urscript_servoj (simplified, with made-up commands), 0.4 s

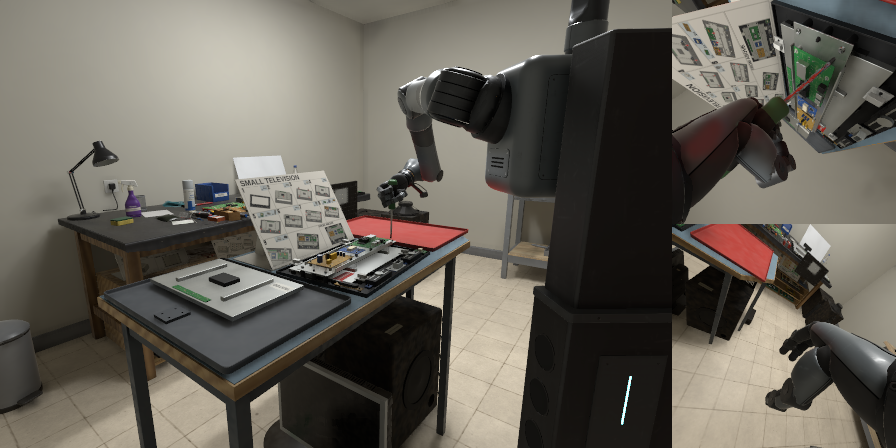R joints -33 105 0 84 -26 44 102, 469 -516 184, 0 0 -100, 84 54 0, 63, tips 16 7 123, 27 86 125, 6 86 125, -16 86 121. L joints 99 28 -138 66 125 -110 67, 486 294 178, -97 14 -21, -21 -90 38, 0, tips 23 -35 94, 25 -41 67, 6 -38 65, -13 -35 58. Torso joints 741. Base. Camera -683 453 370, 98 1 -22, 1 -100 -1
right: servoj([-0.5843, 1.8323, 0.0086, 1.4611, -0.4557, 0.7640, 1.7852])
right: rq_move(89)
right: set_thumb([0.016, 0.007, 0.123])
right: set_index([0.027, 0.086, 0.125])
right: set_middle([0.006, 0.086, 0.125])
right: set_ring([-0.016, 0.086, 0.121])
left: servoj([1.7310, 0.4814, -2.4027, 1.1520, 2.1775, -1.9115, 1.1678])
left: rq_move(255)
left: set_thumb([0.023, -0.035, 0.094])
left: set_index([0.025, -0.041, 0.067])
left: set_middle([0.006, -0.038, 0.065])
left: set_ring([-0.013, -0.035, 0.058])
set_torso([0.741])
set_base([0.000, 0.000, 0.0000])

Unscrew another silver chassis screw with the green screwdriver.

right: servoj([-0.6035, 1.8247, 0.0398, 1.4600, -0.4734, 0.7701, 1.7974])
right: rq_move(90)
right: set_thumb([0.017, 0.008, 0.123])
right: set_index([0.027, 0.085, 0.125])
right: set_middle([0.006, 0.087, 0.125])
left: servoj([1.8035, 0.5288, -2.4083, 1.3808, 1.9377, -1.7811, 1.1099])
left: set_thumb([0.023, -0.036, 0.094])
left: set_index([0.024, -0.041, 0.066])
left: set_middle([0.006, -0.042, 0.064])
left: set_ring([-0.013, -0.040, 0.060])
set_torso([0.739])
set_base([0.000, 0.000, 0.0004])
